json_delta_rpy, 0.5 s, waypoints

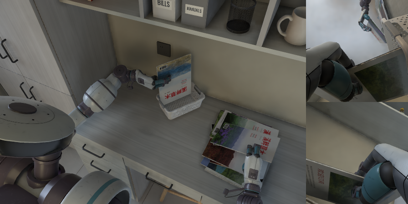R 698 -519 130, 93 16 -32, 31 7 95, 0, tips 21 45 152, 30 62 154, 6 65 153. L 883 -3 204, 75 -65 -9, 62 75 -22, 0, tips 20 -47 153, 30 -64 154, 6 -68 154. Camera -11 -457 1141, 56 35 -75, 48 -88 -5

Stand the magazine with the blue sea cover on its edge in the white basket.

{"right": {"position": {"x": 17.7, "y": 37.2, "z": 96.3}, "rotation": {"roll": -14.3, "pitch": -2.8, "yaw": -1.2}, "thumb": {"thumb_x": 3.3, "thumb_y": 21.2, "thumb_z": -8.1}, "index": {"index_x": -1.2, "index_y": -16.4, "index_z": -8.8}, "middle": {"middle_x": 0.8, "middle_y": -5.4, "middle_z": -2.5}}, "left": {"position": {"x": -0.1, "y": -0.2, "z": 0.2}, "rotation": {"roll": 0.0, "pitch": -0.1, "yaw": 0.0}, "thumb": {"thumb_x": 6.4, "thumb_y": -24.1, "thumb_z": -9.1}, "index": {"index_x": -1.1, "index_y": 15.9, "index_z": -7.0}, "middle": {"middle_x": 0.8, "middle_y": 8.8, "middle_z": -4.8}}}
